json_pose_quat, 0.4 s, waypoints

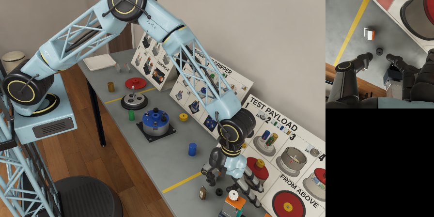R 570 -550 58, 0 0 -100, 61 -79 0, 37, tips 0 -31 176, 30 125 157, 0 29 178, -30 125 157. Camera 154 -910 784, 36 71 -61, 89 -45 0
{"arm": {"position": [0.570, -0.550, 0.058], "rotation": [0.001, -0.946, -0.323, -0.001], "gripper": 0.037, "thumb": [0.000, -0.031, 0.176], "index": [0.030, 0.125, 0.157], "middle": [0.000, 0.029, 0.178], "ring": [-0.030, 0.125, 0.157]}}

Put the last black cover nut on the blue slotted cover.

{"arm": {"position": [0.570, -0.550, 0.025]}}
